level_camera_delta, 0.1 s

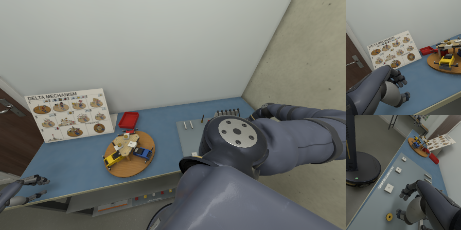R 388 590 390, 9 100 0, -99 9 -6, 30, tips 15 24 124, 23 69 125, 6 69 125, -10 40 66, -21 39 59. L -545 560 120, 27 88 38, 19 34 -92, 20, tips 15 -30 124, 21 -64 126, 4 -64 125, -12 -65 122, -27 -67 110. Base. Head -55 46. Camera 661, 0 72 70, 100 0 0

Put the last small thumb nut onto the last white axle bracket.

R528514501499486506501t500500500i500500500m500500499r500500500l500500500 L500500500500500500499t500500500i500500500m500500500r500499500l500499500 B500500500
